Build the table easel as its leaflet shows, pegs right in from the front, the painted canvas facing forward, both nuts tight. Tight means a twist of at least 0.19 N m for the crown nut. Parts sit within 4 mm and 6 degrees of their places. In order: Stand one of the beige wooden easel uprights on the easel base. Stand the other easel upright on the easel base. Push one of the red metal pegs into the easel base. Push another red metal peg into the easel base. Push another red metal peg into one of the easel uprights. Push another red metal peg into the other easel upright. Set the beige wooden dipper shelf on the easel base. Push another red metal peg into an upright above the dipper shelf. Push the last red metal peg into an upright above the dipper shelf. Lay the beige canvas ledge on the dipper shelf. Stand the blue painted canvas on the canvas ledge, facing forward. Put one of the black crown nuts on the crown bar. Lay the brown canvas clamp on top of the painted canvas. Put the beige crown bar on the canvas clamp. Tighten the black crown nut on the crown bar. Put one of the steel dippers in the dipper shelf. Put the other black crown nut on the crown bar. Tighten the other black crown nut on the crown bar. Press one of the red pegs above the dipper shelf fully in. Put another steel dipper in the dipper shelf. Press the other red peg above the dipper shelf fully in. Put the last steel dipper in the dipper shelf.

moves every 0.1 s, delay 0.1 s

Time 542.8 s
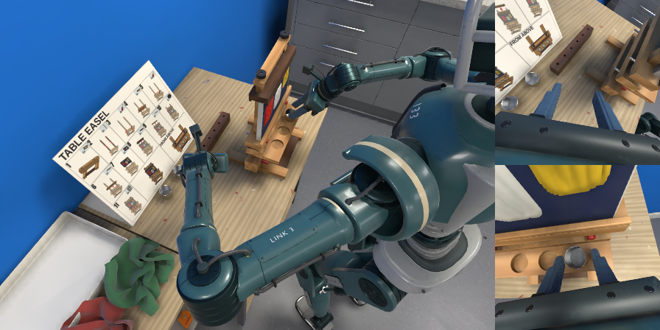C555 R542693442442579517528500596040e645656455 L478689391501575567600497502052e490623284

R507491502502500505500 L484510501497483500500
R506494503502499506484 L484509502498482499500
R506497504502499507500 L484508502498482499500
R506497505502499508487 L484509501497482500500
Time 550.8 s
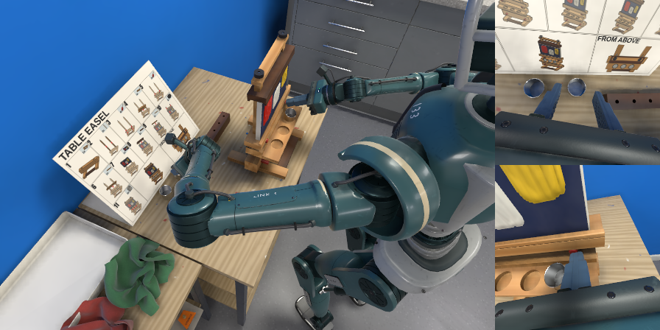C555 R538694452415547522525499597000e660666449 L452711400454582534559500581052e480630316

R501501500
R502501499
R503500499
R505499499
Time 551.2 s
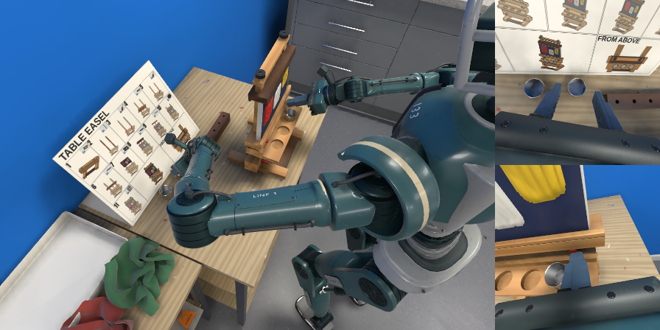C555 R539694452415547522525499597000e660666449 L452711400454582534559500581052e480630316

R508497498500500500514
R512494496499500500513
R514492494499500499530
R513491493499500497500
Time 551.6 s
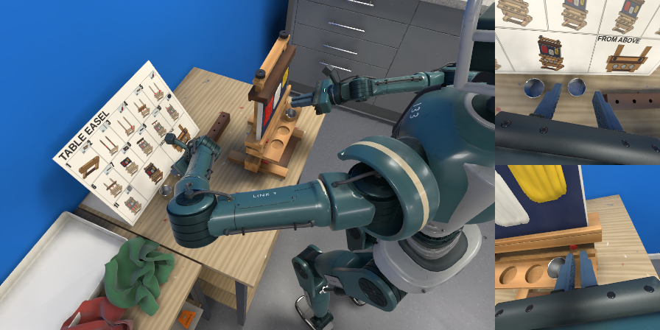C555 R544691450415548522525500597013e665665449 L452711400454582534559500581052e480630316

R510491493499500495535
R507492493498501493500
R506493492498501492500
R504494492497500491500
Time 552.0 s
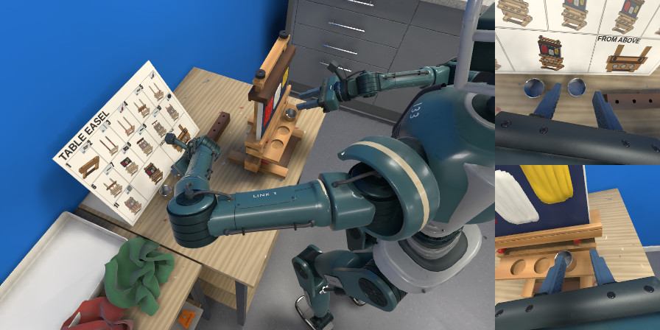C555 R547688447419555522526500597045e665662451 L452711400454582534559500581052e480630316

R502496493497500491500
R499497494497501491500
R497499494498501491500
R495500495498501492500
